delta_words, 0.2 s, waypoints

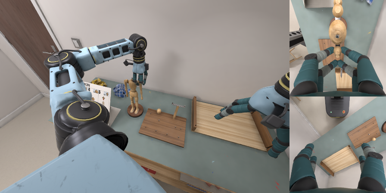R 278 275 145, 0 100 0, -62 0 78, 112, tips 19 -66 131, 19 66 131, -19 66 131, -19 -66 131. L -23 404 509, 4 100 -3, 35 1 94, 11, tips 19 13 130, 19 -14 131, -19 -6 128, -19 6 128. Base. Head 52 46. Camera 710, 0 72 70, 100 0 0

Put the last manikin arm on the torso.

R right 0 L down 7 close 11t500488495i499521490m500511494r500488494 B500500500 E496500
